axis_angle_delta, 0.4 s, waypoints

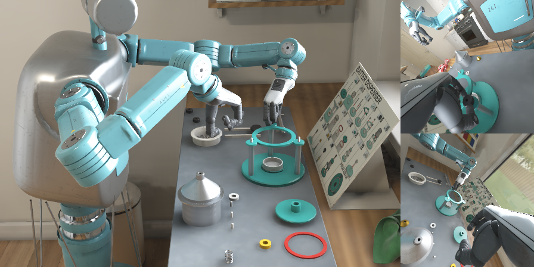R 450 -291 273, 0 0 -100, 77 64 0, 13, tips 17 27 106, 17 67 108, 6 43 74. L 599 57 130, 0 0 -100, 44 90 0, 9, tips 18 -29 106, 18 -64 108, 7 -44 64. Base. Camera 437 -1474 865, -3 89 -45, 100 2 -3

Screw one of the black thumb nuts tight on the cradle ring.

right position: 0.0 0.0 0.0; rotation: 0.98 -0.13 0.15 0.1; gripper: 1.3; thumb: 0.0 0.0 0.0; index: 0.0 0.0 0.0; middle: 0.0 0.0 0.0
left position: -0.1 0.0 0.0; rotation: 0.07 -0.04 -1.00 6.0; gripper: 0.0; thumb: 0.0 -0.2 -0.2; index: 0.1 0.7 -0.3; middle: 0.0 -0.1 -0.1
base: 0.0 0.0 0.0
